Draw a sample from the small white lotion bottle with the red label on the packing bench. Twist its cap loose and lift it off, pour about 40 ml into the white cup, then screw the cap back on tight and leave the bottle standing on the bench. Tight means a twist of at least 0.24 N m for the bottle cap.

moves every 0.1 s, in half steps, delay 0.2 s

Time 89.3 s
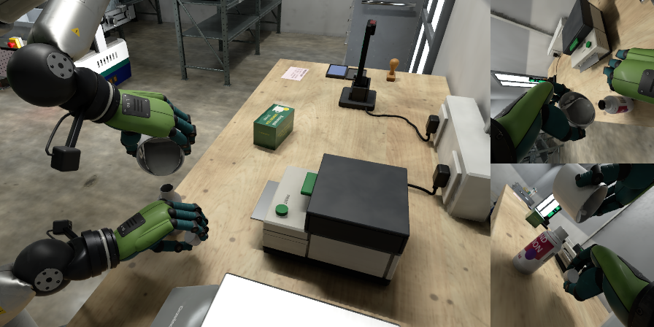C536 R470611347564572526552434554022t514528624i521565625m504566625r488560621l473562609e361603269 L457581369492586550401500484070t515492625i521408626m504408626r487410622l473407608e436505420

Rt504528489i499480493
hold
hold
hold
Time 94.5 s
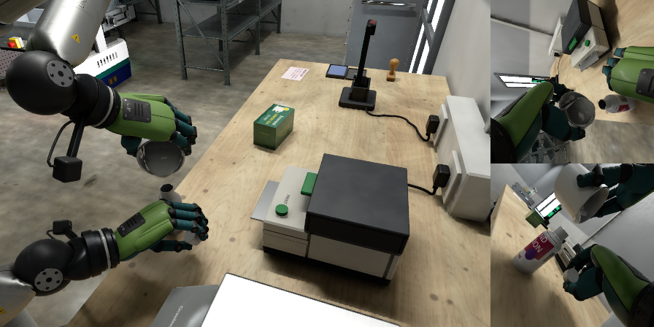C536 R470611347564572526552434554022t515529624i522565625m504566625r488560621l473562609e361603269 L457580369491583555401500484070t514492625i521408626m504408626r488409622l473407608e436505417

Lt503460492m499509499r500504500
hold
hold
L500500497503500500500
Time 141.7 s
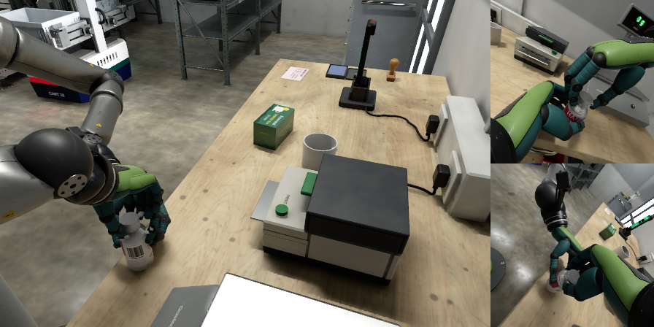C536 R445599344500600500518500598025t515526625i521565625m504566626r487564621l473568610e387545258 L447609345511543411401507491037t519479624i523428626m504427626r488430621l472435610e398594468

Rt500506498i500499499
Rt500508498m500496499l500497500
Ri500498499r500499500
Rt500506499
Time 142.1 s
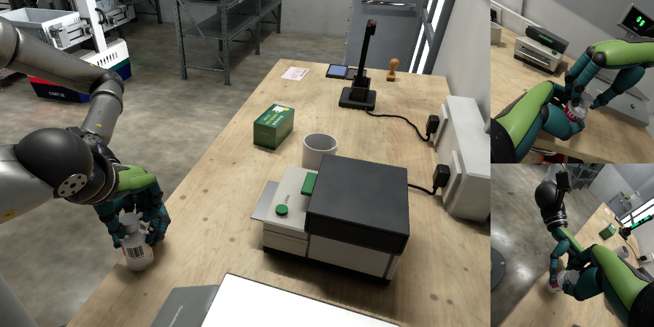C536 R445599344500600500518500598024t516526625i521564626m504566626r487559621l472562610e387544258 L447610345511543411401507491037t519479624i523428626m504427626r488430621l472435610e398594468

hold
hold
R501500498t500503500i500499500m500498500
R505498497t499502500i500501500m500499500r500502500l500502500
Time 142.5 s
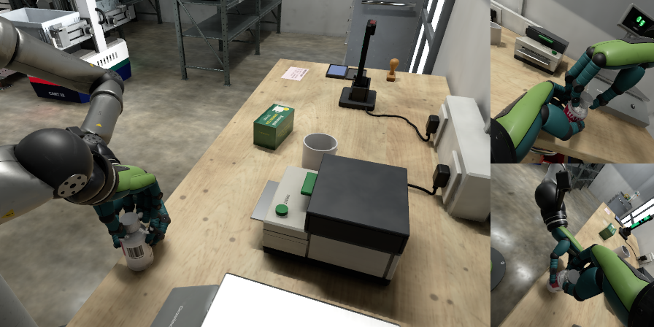C536 R445599344500600500518500598024t516526625i521564625m504566626r487558621l472561610e387545258 L447610345511543411401507491037t519479624i523428626m504427626r488430621l472435610e398594468

Rt501516496i500493498m501495498r500501500l500501500 Lt500453479i497529489m501516495r501505499
Rt502529489i499485495m501491496
R501500498t504541480i499478491m501486494
Rt504543478i499475490m501484493
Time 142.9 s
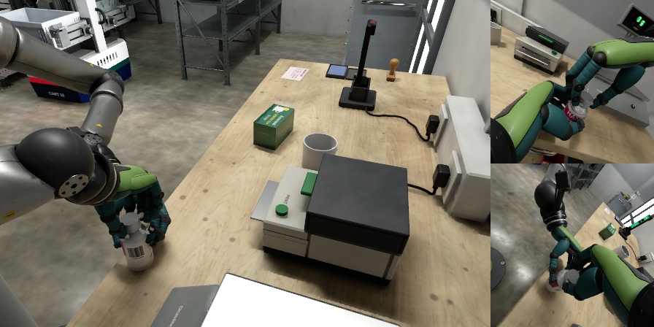C536 R446599344500600500518500598023t516528625i521565625m504567626r487560621l472562610e387545259 L447609345511543411401507491037t519479624i522428626m504427626r488430621l472435610e398594468

R501500498498516499500t504541479
R503500500498538499500t503540479
R502500501500554500500m500483493
R501500498500564500500i495478491e492446488
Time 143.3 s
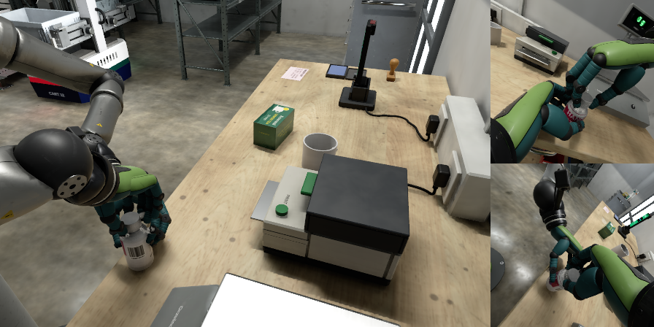C536 R446599344500600500527500596019t517531624i525563625m505567626r487560621l472562610e386542257 L447609345511543411401507491037t519479624i522428626m504427626r488430621l472435610e398594468

R500500500500568500500t504538481i495479491e494456495
R500500500500568500500t504535483i495480492m500484493e497506497
R501500498500572500500e503532503
R504500498500576500500t504535484
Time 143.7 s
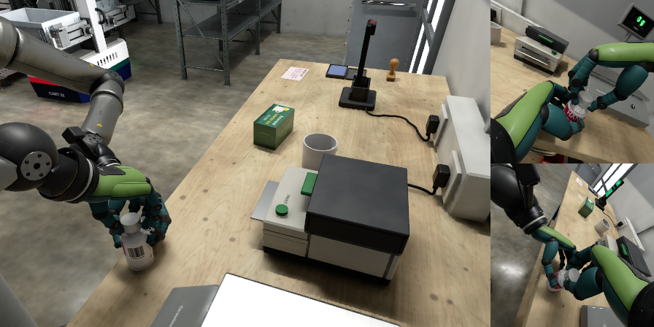C536 R445599344500600500568500573019t516531624i524563625m504568626r487560621l472562610e385537255 L447609345511543411401507491037t519479624i522428626m504427626r488430621l472435610e398594468

R503500500498578499500t504536483
R503500500498578499500
R501500498500578500500
R501500498500580500500e533502557
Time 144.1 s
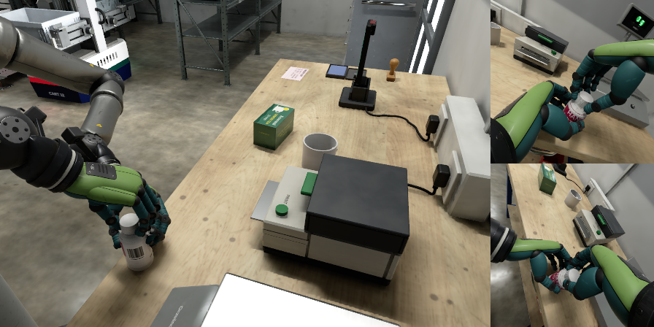C536 R446599344500600500597500525020t517531624i522564625m503567626r487560621l472562610e389540260 L447609345511543411401507491037t519479624i522428626m504427626r488430621l472435610e398594468

R501500498499580502500
R501500498499578502500e531500565
R501502498499578502500e530494567
R500502497497570500500t508536483m501482493
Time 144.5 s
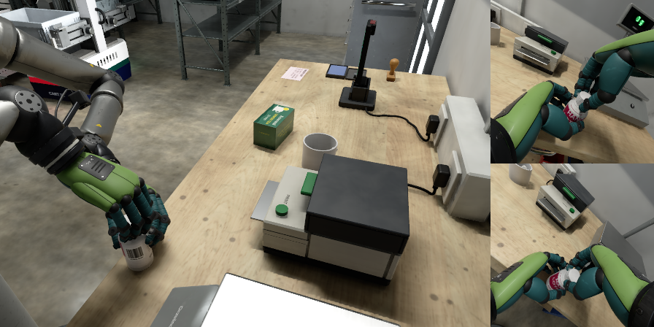C536 R446599345500600501594500466020t514531624i523563625m503568626r487560621l472562610e396541273 L447609344511543411401507491037t518479624i522428626m505427626r488430621l472435610e398594468

R500500497497562500500e519504552
R498500496499550502500t514537482m501480492e514496540
R498502496499538502500t516536483i497483493
R498502496500520503500t518535484i497484493
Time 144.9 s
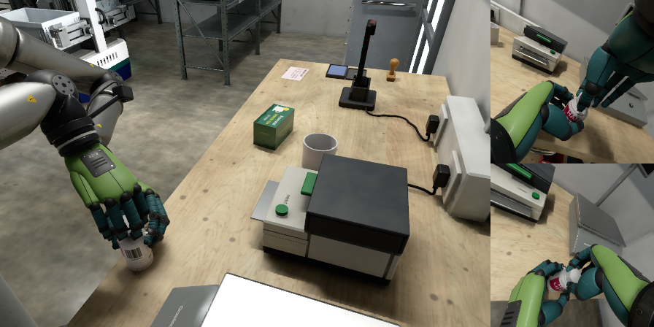C536 R447599345501600500567499426019t507531623i523560625m504570626r487560621l472562610e400541284 L446609344510543410401507492037t517479624i522428626m505427626r488429621l472435610e398594468

R497500497500508503500
Rt520535483r500499500 Lt504453480i497529490r500506499
hold
Rt512535484i498484494m500479492r500498500l500499500
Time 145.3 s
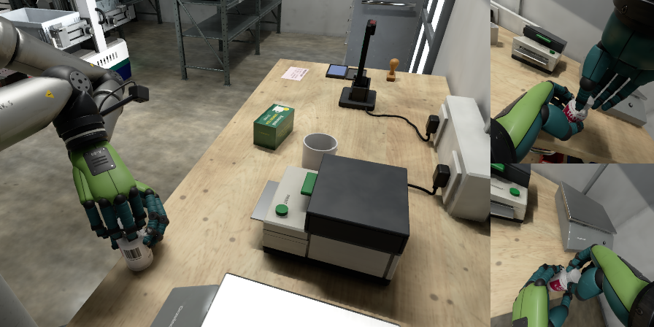C536 R447599345501600500557499418018t511531624i522559624m505569626r487560622l472562610e401542286 L446609344510543410401507493037t517480624i522429626m505427626r489429621l472435610e398594468

Rt495515493i499490496m500489496r501495498l500497500 Lt505451479i500525491m500514496
Rt493512495i500490497m500492498 Lt506452480i500523492m500512496r500504499
Rt493510496i500491497r500497499l500497500 Lt505454482i499522493m500512497
Rt493507498i500492498r500500501l500497500 Lt505455483i498521493m500511497
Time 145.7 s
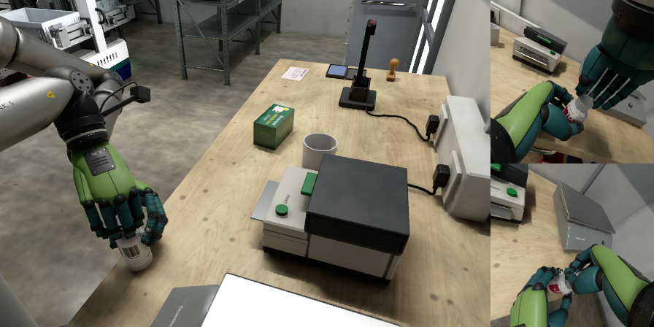C536 R447599344501600500556499417000t526551617i520554623m504560624r488556620l472560610e401542286 L446609345510543410401508492037t516482625i521431625m505429625r488430621l472435610e398594468

Rt492502500i499494499m500493498r500501501l500497500 Lt505456483
Lt506456483
Rt492501500i500495498l500498500 Lr500503500
Rt491497502i500497499m500494498 Lt506453481i499522492m500512497r500504499
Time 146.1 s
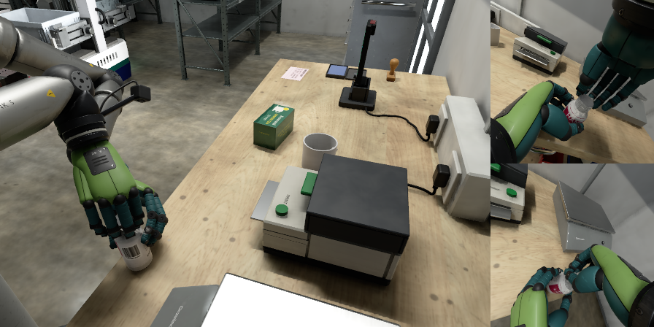C536 R447598344501600500556499417000t525550619i520554624m504560625r488555621l472556610e401541286 L446609345511543410401508492037t516482625i521431625m505429625r488430621l472435610e398594468

Rt491494503i500499500m500495499 Lt507452480i499523492
Rt490492503i500499500m500496499r500501500
Rt490491503i501500500
Rt490490504
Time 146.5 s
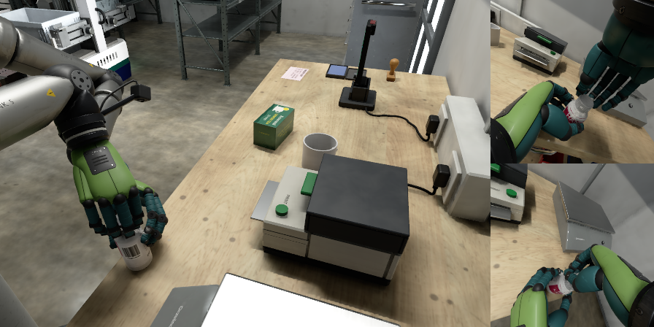C536 R447598344501600500556499417000t525550620i520555625m504560626r488556621l472555610e401541286 L446609345511543410401508492037t516482625i521431625m505429625r488431621l472435610e398594468

Rt490490504r500501501
Rt490489504i500501500m500497499
hold
hold
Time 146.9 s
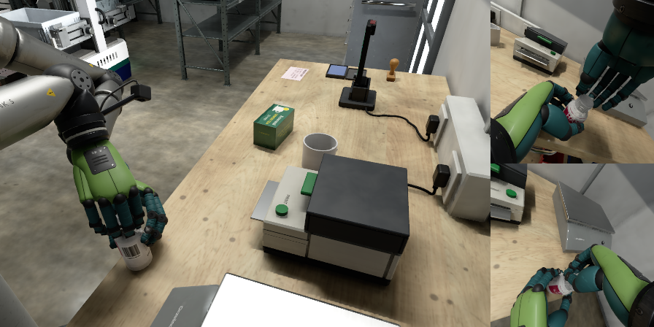C536 R447598344501600500555499417000t525549620i521556625m504560626r488557621l472555610e401541286 L446609345511543410401508492037t517482625i521431625m505429625r488431621l472435610e397594468

R493508502t490489504
hold
R493506502
R497502503t490489503m500498499 Lt508452480
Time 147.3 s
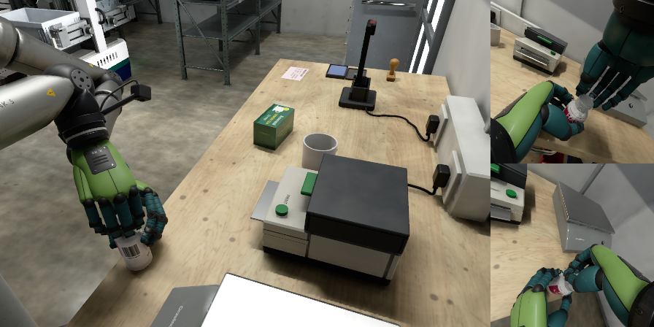C536 R447598344502600500555499417000t525548621i521557625m504559626r488557622l472555610e401541286 L446609345511543410401508492037t517482625i521431625m505429625r488431621l472435610e397594468

R500498503t491489503
R500492503t491489503i500501500m500499499r500501500l500502500
R496486502t491488503i500503501m500502500r500503500l500506500
R493478502500494503500t491485503i500508501m500506500r500508500l500509500
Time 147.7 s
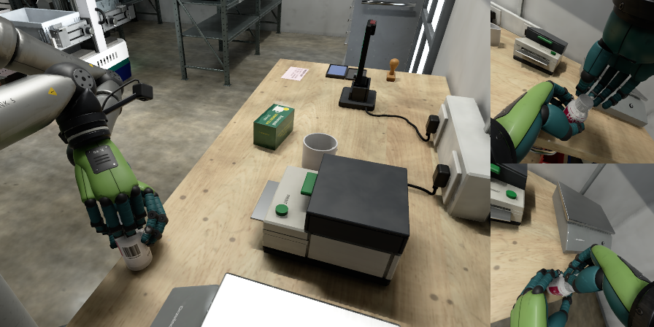C536 R448597344501600500555499417000t524545622i521557625m504558626r488557622l472555610e401541287 L446609345511543410401508491037t518482625i521431625m505429625r488431621l472435610e397594468

R492476501500488503500t490488502i500504500m500503499r500504500l500506500e498474490
R490486502502478501500t489484501i500507499m500507499r500507500l500508500e494462482 Lt501452480i500525491m500515495r500504500l500501500
R490494502502468501500t494495500i500502500m500502500r500501500l500504500e491460477 Lt498455482l500502500
R492498501499462502500t500494500i500506500m500506500r500506500l500508500 Lt497457483i499527492m500515496
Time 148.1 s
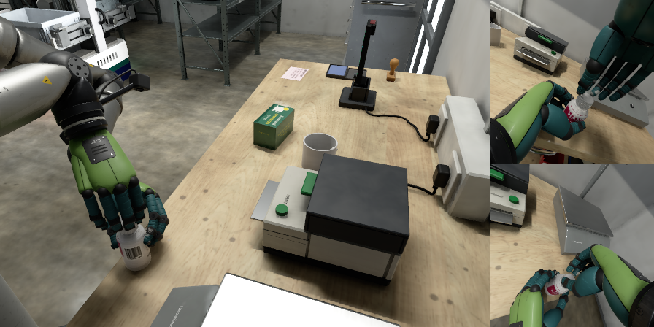C536 R447593344501600500560499420017t516531625i521563625m504563625r488563622l472563610e400535285 L447610345512543411401508491035t523479624i520428626m504429626r488432621l472435610e398594468

R494500501500462500500t502499500i500503500m500503500r500503500l500505500
R492500501502462501500t502494500i500508500m500508500r500509500l501509500 Lt497459484i499526492r500504499
R492500501502464501500t501498500i500503500m500502500r500503500l501503499 Lt497460485i500525492m501514495
R493500502500470500500t501494500i500507500m500506500r500506500l500506499e489490475 Lt497462487i500524493m501514496
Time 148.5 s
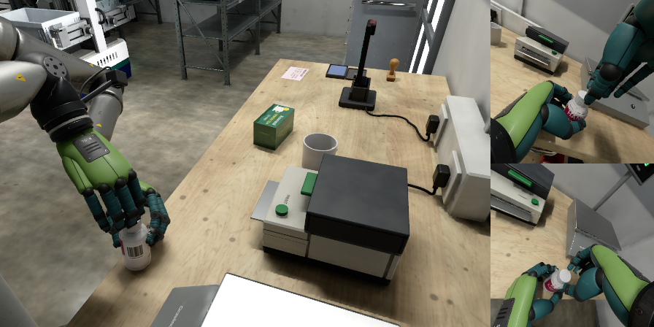C536 R445593344500600500580499440029t514524624i521568625m504569625r488569622l472571610e398532278 L447609345511543411401507491035t522479624i520428626m503429626r488432621l472436610e398594468

R494500501500480500500t500490500i500509500m500509500r500509500l500508500 Lt497463487m501513496
R497500500500490500500t500491500l500509500 Li500523493
Ri500505500 Lt497463488i499522494r500503499
Lt498459485i499525493m501514496r500504499
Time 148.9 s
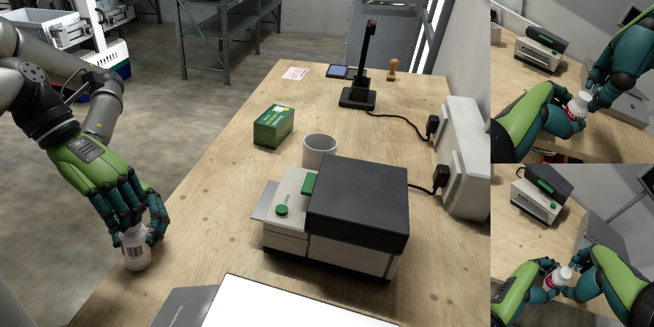C536 R444592345500600500590500456048t515516625i521578625m504578625r488579622l472581609e396531274 L447609345511543411401507491036t522479625i521429626m503429626r488433621l472437610e398594468

Lt499457483i499526492
hold
hold
hold
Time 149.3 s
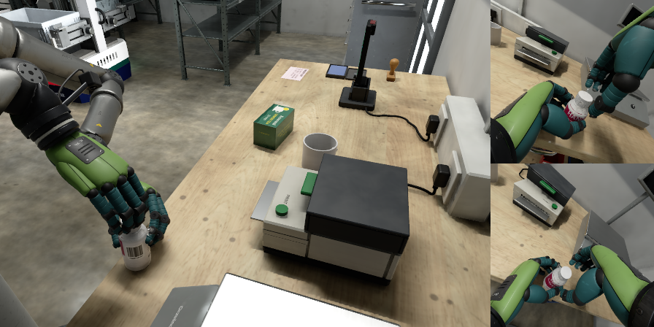C536 R444592344500600500590500457054t515513624i521581625m504581625r488582622l473584609e396531274 L447610345511543411401507491036t522479625i521429626m504429626r487433621l472437610e398594468

Lt498458484i499525492
hold
Lt498459485
hold
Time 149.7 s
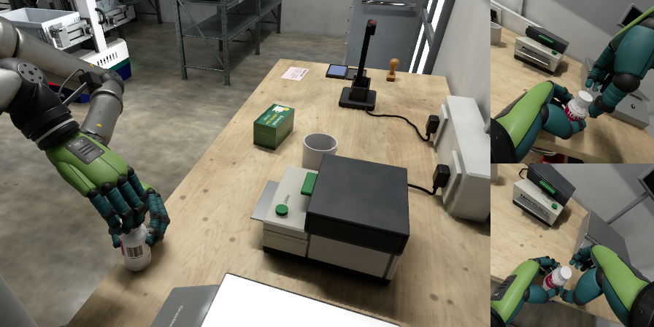C536 R444592344500600500590500457054t515513624i521581625m504581625r488582622l473584609e396531274 L447610345511543411401507491036t522479625i521429626m504429626r487433621l472437610e398594468

hold
R503502500m500501500 Lt499477494i499514497m500508498r500502500
R504502498t500499500i500501500r500501500l500501500 Lt500498500i500501500m500501500r500501500
R503504497 Lt500501500i500499500m500499500r500499500l500499500
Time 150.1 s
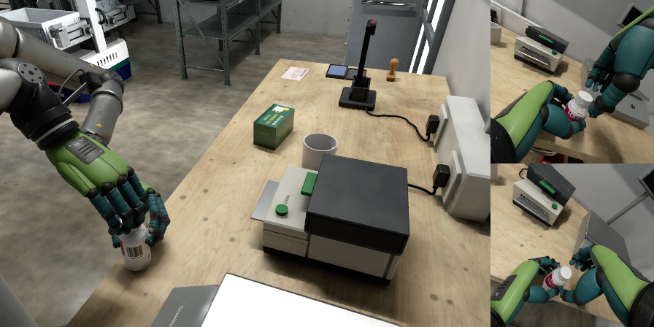C536 R444592344500600500590500457054t515513624i521581625m504581625r488582622l473584609e396531274 L447610345511543411401507491036t522480625i521429626m504429626r487433621l472437610e398594468

R503506497t500499500i500501500m500501500r500501500l500501500
R504506498 Lt499499500i500499500m500499500r500498500l500498500
R504506498t500499500i500501500r500501500 L500500500t499500500i500498500m500498500r500498500l500497500
L500498500t497505499i500493499m500493499r500492500l500490500
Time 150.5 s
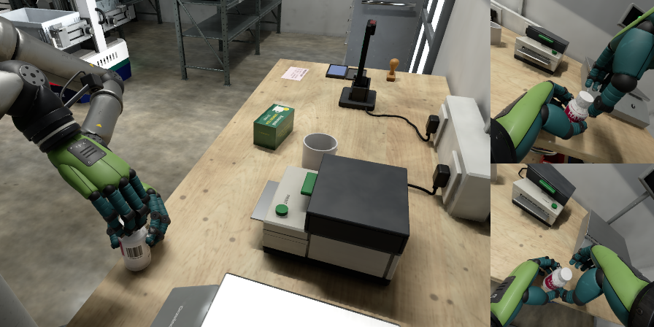C536 R445593344500600500590500457056t515512625i521582625m504582625r488582622l473585609e396531274 L447610345511543411401507491040t523483625i521427626m503428626r487432621l472436610e398594468

R501502498 Lt494509499i500490499m500488499r500487500l499483500
Lt494509499i500490499r500487500l500484500
Lt496505500i500495500l501490499
Lt498501500m501499500r500496500l501494499
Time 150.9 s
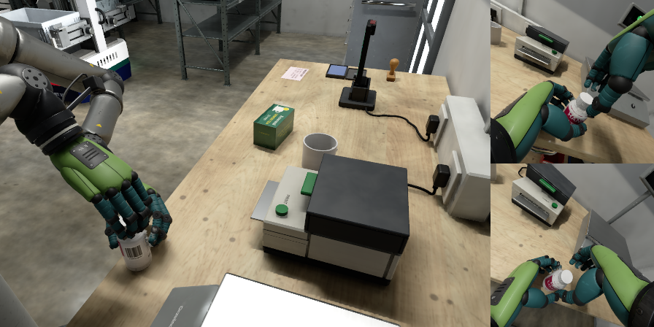C536 R445594344500600500590500457057t515511625i521583625m504582625r488583622l473585609e396532274 L447610345511543411401507491056t519489624i521419626m503418625r487421622l471421610e398594468

hold
Lt499499500
hold
R500502500t500502500i500499500r500499500l500499500 L500500500499500502500t499498500i500499500r500501500l500502500
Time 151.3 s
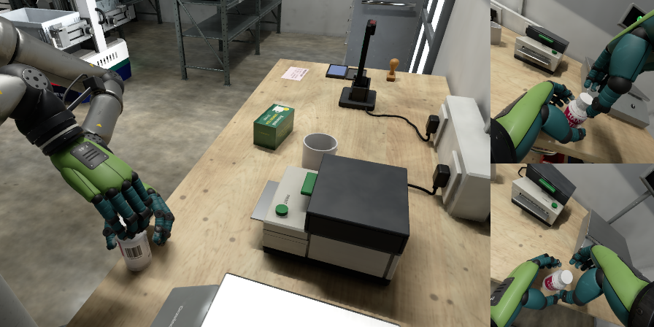C536 R445594344500600500590500457057t515511625i521583625m504582625r488583622l473585609e396532274 L447610345511543411401507491061t516492624i521415626m504415625r487415622l472413609e398594468

R500506500t501505500i500497500m500499500 L498500499495500503500t500494500i500501500m500501500
R500512500t500504500i500496500m500496500r500496500l500496500 L498498499492500506500t500497500i500503500m500503500r500503500l500503500e500498503
R502518501i500498500m500499500r500496500l500496500 L497496500492500506500t500497500i500501500m500501500
R502518504i500499500m500499500r500499500l500499500 L497496500493500505500t500501500m500501500r500501500
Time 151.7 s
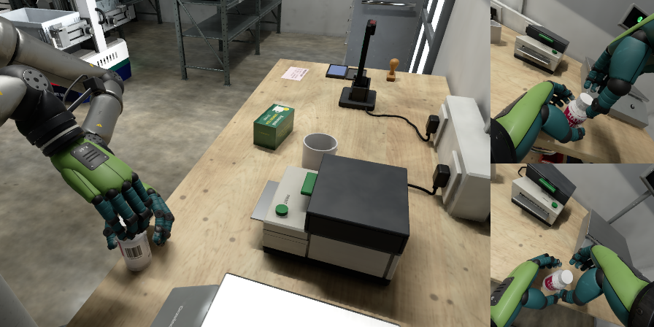C536 R445595344500600500590500457053t515514625i521581625m504582625r488582622l473584609e396533274 L446610345510541409401504491057t515488624i521416626m504416625r487416622l472415609e398594469

R500514503t500499500r500497500l500497500 L498498499496500505500t500499500i500501500
R500510500t500504500i500498500m500498500 Lt500496500i500502500m500501500
Rt500501500i500499500m500499500r500499500l500499500 L500500500t500501500i500501500
Rr500499500l500499500 Lt500502500i500501500m500501500
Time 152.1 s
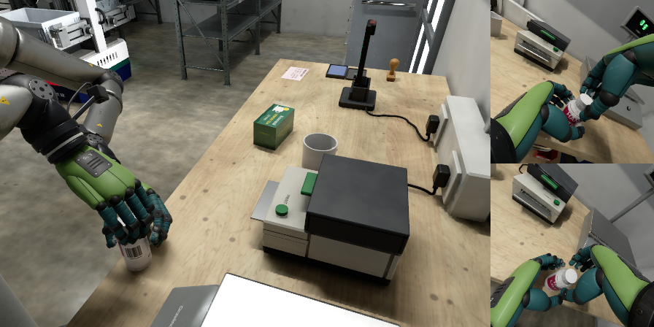C536 R445599344500600500590500457050t515515625i521579625m504580625r488578622l473580609e396535275 L446609345509538408400500491055t515487624i521417626m504417625r487418622l472417609e397594469

Rt500504500i500497500m500499500 Lt500502500
Rt500504500i500496500m500496500r500496500l500496500 Lt500495500i500504500m500504500r500505500l500505500
Rt500509500i500491500m500491500r500491500l500491500 Lt500489500i500509500m500510500r500510500l500511500
Rt500511500i500488500m500488500r500487500l500487500 Lt500488500i500512500m500512500r500512500l500513500
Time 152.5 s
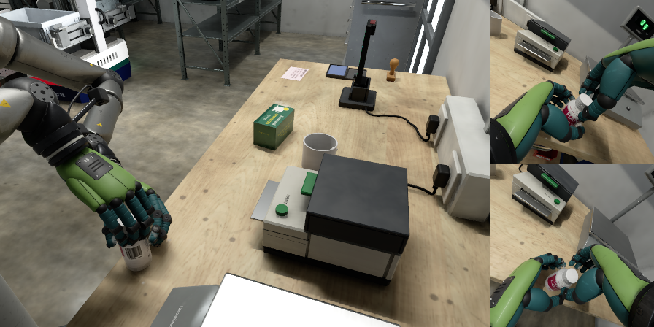C536 R445599344500600500590500457045t515518625i521577625m504579625r488577622l473578609e396535274 L446609345509538408400500491054t515487624i521418626m504418625r487418622l472417609e397594469

Rt500511500i500488500m500488500r500487500l500488500 Lt500490500i500513500m500512500r500512500l500511500
Ri500495500m500492500r500496499l500496500 Lt500498499i500501499m500500499r500501500l500501500
Rt501503499i500500499m500503500 Lt500496499r501502499
Rl500502500 Lt500490499i500504499m500503499r501502499l501500500
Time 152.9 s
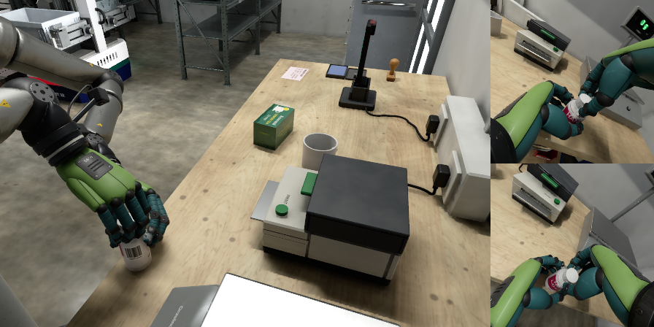C536 R445599344500600500590500457025t514526625i521566626m504565625r488563622l472564609e396535274 L446609345509538408400500490040t515483625i521429626m504427626r487429622l472431609e397594469

Lt500491499r500501500l500504500
Rt500506498i499494499m500497499r500496500l500497500 Ll500504500
Rt500506499
R500500500
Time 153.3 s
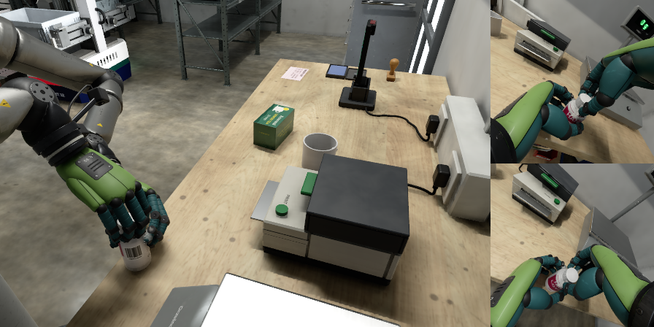C536 R445599344500600500590500457027t515527625i521568625m504569625r488564621l472566609e396535274 L446609345509538408400500491040t516482625i521427626m504426626r487428622l472432609e397594469

Rt501506499
R498500499t501504499i500498499m501500500 Lt500495499i500502499m500502499
R498500496t500501500i501500500m500501500r500501500 Lt500499500i500501500m500501500r500501500
R497500495t501516496i500492498m500497499l500501500 Lt501483497i499510498m500505498r501503499l500499500
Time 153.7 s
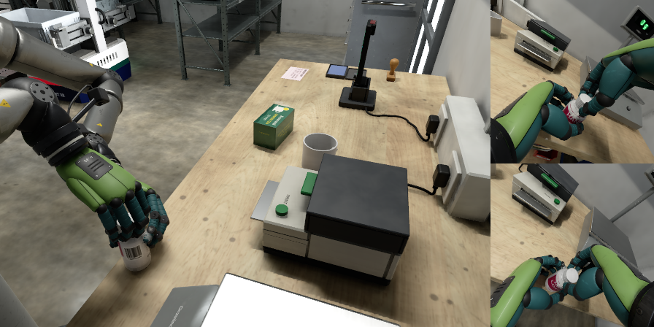C536 R445599344500600500590500457025t515527625i521567626m504566625r488560621l472563609e396535274 L446609345509538408400500491040t516482625i521428626m504426626r487428622l472433609e397594469

Rt503532488i499483495m500492498 Lt502465490i499519495m500510497r501505499
Rt505545477i498474490m501488496 Lt505451479i499526491m500514495r501506498
Rt505542479i498473490 Lt504453480i499526491
Rt506541479i499471489m501488495l500499500 Li499527491m500515496l500501500
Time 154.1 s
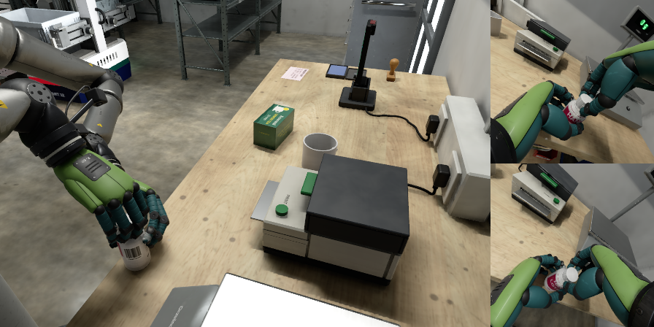C536 R445599343500600500590500457022t515530624i521568626m504566625r488561621l472563609e396535274 L446609344509538408400500491038t516481625i521428626m504427625r488429622l472432609e397594469

L502502501r500506499
R500500497500502500500 L502504501
R498500499500508500500t505538481i497472489
R498500499500514500500t504531487i497476492m500490497
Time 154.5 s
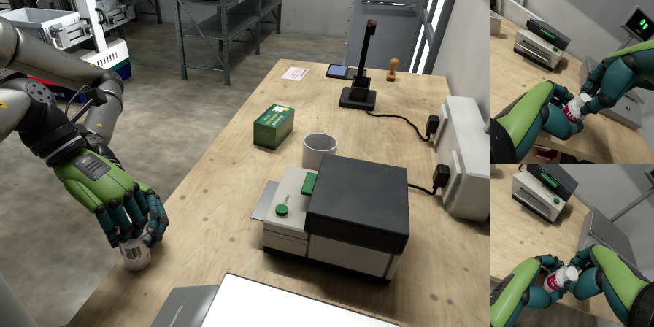C536 R445599343500600500590500456021t515531624i523569626m504566625r488561621l472563609e396535274 L446609344509538408400500491037t517480624i522428626m504427626r488429621l472433609e397594469

R500502500500516500500t505534484i498474490m500489495
R500502500500518500500t507538481i499472489m501487495
R498500499500518500500t508540479i498471488e506498515
R498500499500516500500
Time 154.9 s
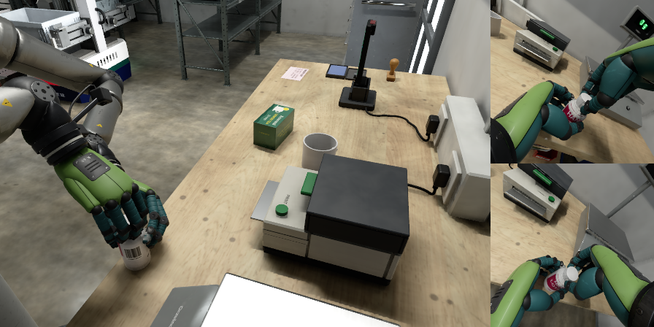C536 R445599343501600500585500448021t513531624i523568626m504566625r488561621l472563609e397536276 L446609344509538408400501491037t517480624i522428626m504427626r487429621l472433609e397594469

hold
Ri490472488
hold
Rt509539480i490471488 Lt501455480m501515495
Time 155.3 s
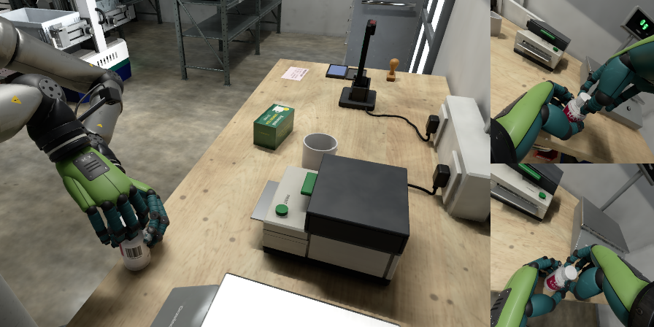C536 R445599343501600500580500440018t514532623i531566625m505563624r488561621l472563609e398536278 L446609345509538408400501490037t518479625i522428626m504427626r487429621l472433609e397594469

hold
hold
Rt510539480i502470489m501491496
R501500498
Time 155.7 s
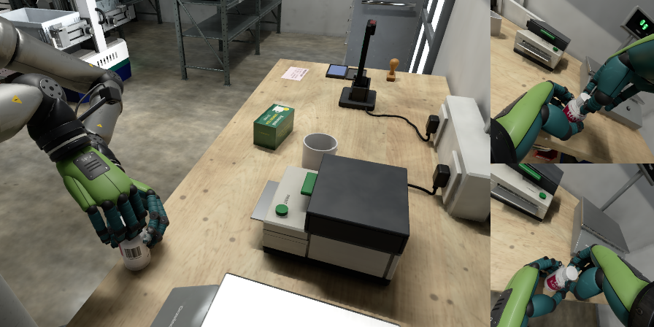C536 R445599343501600500581500441019t514532624i516569626m504563624r488561621l472563609e398535278 L446609344509538408400501491037t517479624i522428626m504427626r487429622l472433609e397594469

hold
Rt506539480i498469487m500493497
Rt505537481m500495498
Lt500455481r501506499
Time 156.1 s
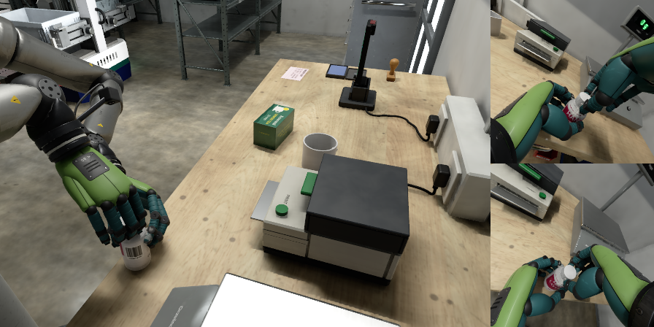C536 R444599343501600500581499441018t517532624i523569626m505561623r488561621l472563609e398535278 L446609345509538408400500491037t517479624i522428626m504427626r487429622l472433609e397594469

Rt504534484i491472489 L497502497500500500500
Rt504533484i490471488
Rt505532486
Rt505531486i497471489
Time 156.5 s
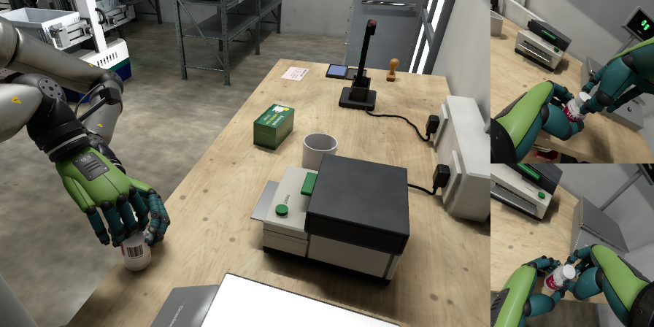C536 R445599343501600500580499440016t517533624i524570626m504557622r488561621l472563609e398535278 L446609345510538408401500490037t518479624i522428626m504427626r488429622l472433609e397594469

hold
hold
Lt499455481i498528490r500507498
hold
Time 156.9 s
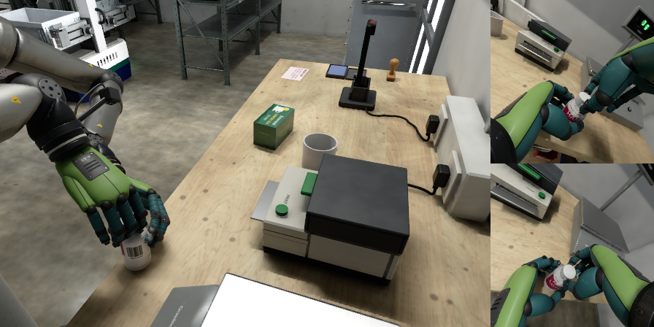C536 R445599343501600500580499440016t517532624i524570626m504557622r488561621l472563609e398535278 L446609345510538408401500490037t518479624i522428626m504427626r488429622l472433609e397594469

hold
Rt504532485i496470488
hold
hold
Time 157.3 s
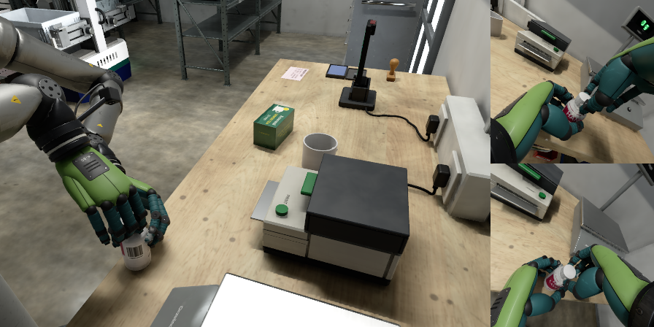C536 R445599343501600500580499441016t517532624i523570626m504557622r488561621l472563609e398535278 L446609345509538408401501490037t517479624i521428626m504427626r487429622l472433609e397594469

Rt504534484m501498499 Lt499456481
Rt504538481i503469488m501495498r500497500l500498500
Ri504468488
Rm500497499
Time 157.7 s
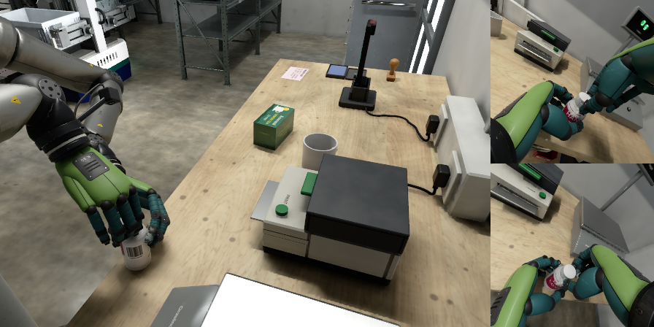C536 R444599343500600500581500441015t517533623i517569625m504557622r488561621l472562609e398535278 L446609345509538408400500490037t517479624i521428626m504427626r487429622l472433609e397594469

Rt504536483i494469488m499501501
Rt505532485i501469489
Rt504529487i503471490 Lt498456481r501506499
Rt504527489i505473491
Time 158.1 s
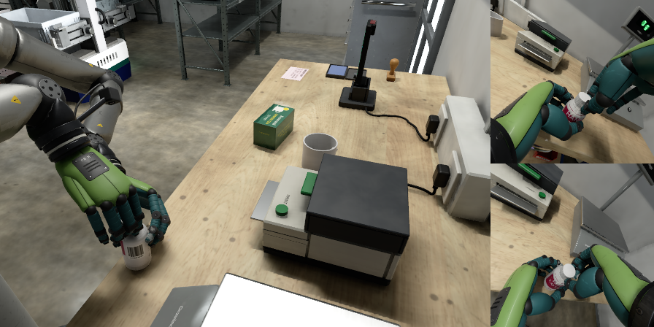C536 R444599343500600500580500441011t515535623i516569626m504553620r488558621l472561609e398535278 L446609345510538408401500490037t517479624i520428626m504427626r487430621l472433609e397594469

Rt503527489
Rt503526489i504476492
Rt502523491i503478493m500502501
Rt501521492i502479494m500502501
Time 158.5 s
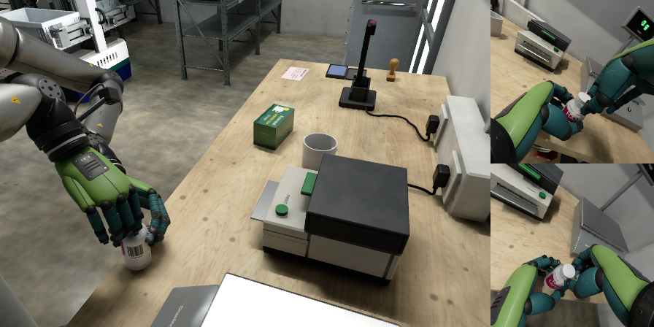C536 R444599343500600500580500441012t516534624i517568626m504553621r488558621l472561609e398535278 L446609345510538408401500490037t517479624i520428626m504427626r487429622l472433609e397594469

Rt500519493m500504502
Rt500519493i501478493 Lt497456481
hold
hold
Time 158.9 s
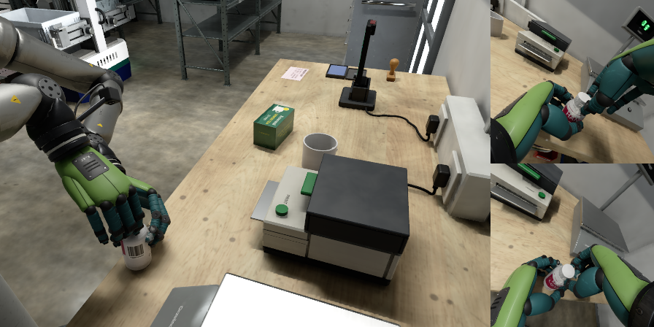C536 R444599343501600500580499440014t516533624i519568626m504556623r488558621l472561609e398535278 L446609345510538408401500490037t517479624i520428626m504427626r487429622l472433609e397594469

Rt500521492i500478492
hold
Rt499523491i500477492m500499499
Rt500526490i501476492m500498499
